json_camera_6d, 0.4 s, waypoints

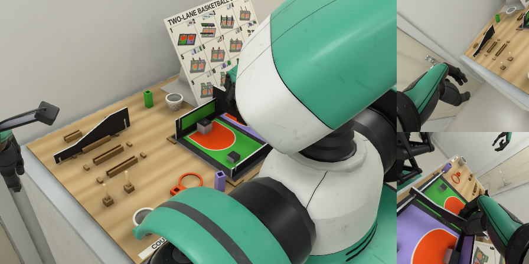R 117 -79 1071, -16 71 68, -71 40 -59, 1, tips 14 38 124, 22 54 125, 4 54 126, -10 40 66, -22 39 60. L -321 79 649, 0 78 62, 41 57 -71, 24, tips 15 -27 124, 24 -67 125, 6 -66 125, -10 -40 66, -22 -40 59. Base. Camera 707, 0 -78 -62
{"right": {"position": [0.117, -0.079, 1.071], "rotation": [0.688, 0.577, -0.441, -0.708, 0.396, -0.585], "gripper": 0.001, "thumb": [0.014, 0.038, 0.124], "index": [0.022, 0.054, 0.125], "middle": [0.004, 0.054, 0.126], "ring": [-0.010, 0.040, 0.066], "little": [-0.022, 0.039, 0.060]}, "left": {"position": [-0.321, 0.079, 0.649], "rotation": [0.912, -0.255, 0.320, 0.410, 0.569, -0.713], "gripper": 0.024, "thumb": [0.015, -0.027, 0.124], "index": [0.024, -0.067, 0.125], "middle": [0.006, -0.066, 0.125], "ring": [-0.010, -0.040, 0.066], "little": [-0.022, -0.040, 0.059]}, "base": [0.000, 0.000, 0.000]}

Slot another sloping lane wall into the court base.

{"right": {"position": [0.117, -0.075, 1.074], "rotation": [0.687, 0.577, -0.442, -0.708, 0.395, -0.586], "gripper": 0.000, "thumb": [0.016, 0.046, 0.122], "index": [0.021, 0.049, 0.123], "middle": [0.004, 0.051, 0.125], "ring": [-0.010, 0.040, 0.065], "little": [-0.021, 0.039, 0.060]}, "left": {"position": [-0.321, 0.079, 0.649], "rotation": [0.912, -0.255, 0.320, 0.410, 0.569, -0.713], "gripper": 0.025, "thumb": [0.015, -0.027, 0.124], "index": [0.024, -0.066, 0.125], "middle": [0.006, -0.066, 0.125], "ring": [-0.010, -0.040, 0.066], "little": [-0.021, -0.040, 0.059]}, "base": [0.000, 0.000, 0.000]}
